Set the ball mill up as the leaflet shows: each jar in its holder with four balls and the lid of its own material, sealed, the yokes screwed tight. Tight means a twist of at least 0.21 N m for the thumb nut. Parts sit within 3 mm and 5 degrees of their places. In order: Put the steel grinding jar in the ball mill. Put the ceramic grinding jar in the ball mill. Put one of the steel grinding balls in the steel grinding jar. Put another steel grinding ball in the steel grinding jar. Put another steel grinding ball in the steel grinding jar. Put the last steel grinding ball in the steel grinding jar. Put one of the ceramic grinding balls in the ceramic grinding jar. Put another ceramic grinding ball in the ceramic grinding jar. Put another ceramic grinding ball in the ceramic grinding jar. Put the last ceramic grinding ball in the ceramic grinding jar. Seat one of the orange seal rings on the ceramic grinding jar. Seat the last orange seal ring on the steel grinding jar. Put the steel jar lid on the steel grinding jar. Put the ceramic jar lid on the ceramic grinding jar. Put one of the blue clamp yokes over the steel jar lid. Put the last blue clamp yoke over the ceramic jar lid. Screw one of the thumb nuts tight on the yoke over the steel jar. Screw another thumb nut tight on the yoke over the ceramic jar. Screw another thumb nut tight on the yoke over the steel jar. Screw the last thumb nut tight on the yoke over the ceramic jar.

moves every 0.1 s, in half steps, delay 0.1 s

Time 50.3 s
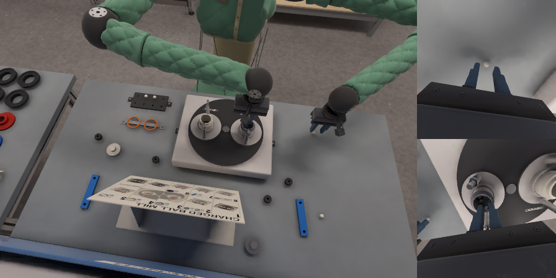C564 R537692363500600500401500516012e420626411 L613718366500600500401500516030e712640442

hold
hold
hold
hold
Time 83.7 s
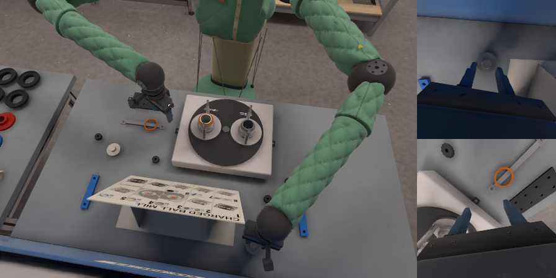C564 R454700376501600500428501569072e361630459 L538714260494599484406500533042e620634367

R429560516499532502500e477528536
R443568514502532501500
R468560508502522501500
R486542505499510502500
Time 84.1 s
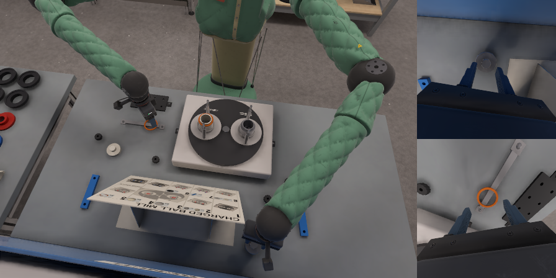C564 R440714379500600501447500585072e354636469 L538714260495599484406500533042e619634367

R498522503499504502500
hold
hold
hold
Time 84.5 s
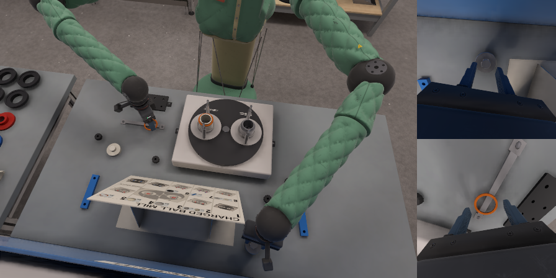C564 R439718380500600500449500586072e353639470 L538714260495599484406500533042e619634367

hold
hold
R502496501
R503496500
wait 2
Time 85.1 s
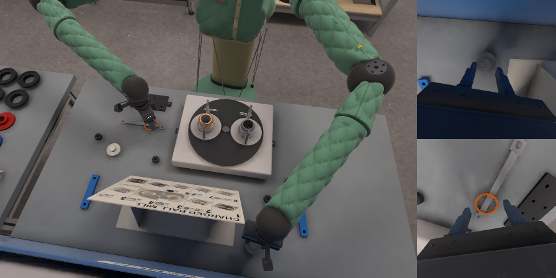C564 R439718379500600500449500586072e354639470 L538714260495599484406500533042e619634367

hold
R502512504
R502524504
R502528504
R500522503
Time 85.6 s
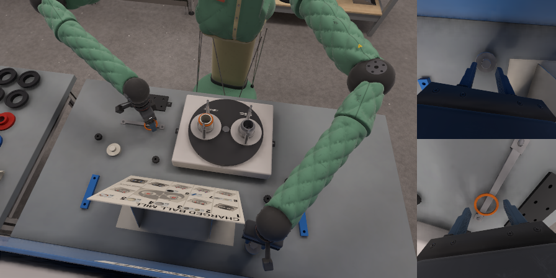C564 R439721379500600500449500586072e354640469 L538714260495599484406500533042e619634367

R500512503
hold
hold
R502496501500500500460
R502496501500500500460
